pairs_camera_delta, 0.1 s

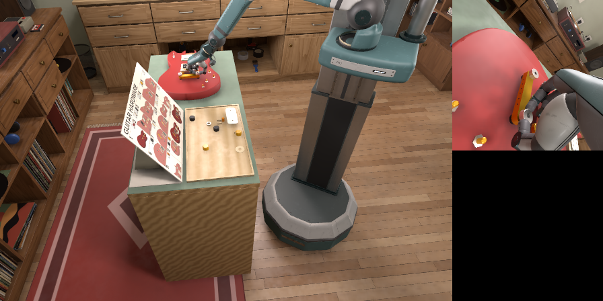R -142 -382 1491, 6 53 85, -98 -12 14, 7, tips 17 30 106, 18 60 108, 7 43 73. Base. Camera 1728, -2 -69 -72

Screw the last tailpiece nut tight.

position x=+1 y=+1 z=+0 rotation rx=-4.1 ry=+2.9 rz=+4.2 grip=-7 thumb thumb_x=+2 thumb_y=+15 thumb_z=-8 index index_x=+3 index_y=-14 index_z=-9 middle middle_x=+0 middle_y=+0 middle_z=-3 | base forward=+0 left=+0 turn_left=+0.0
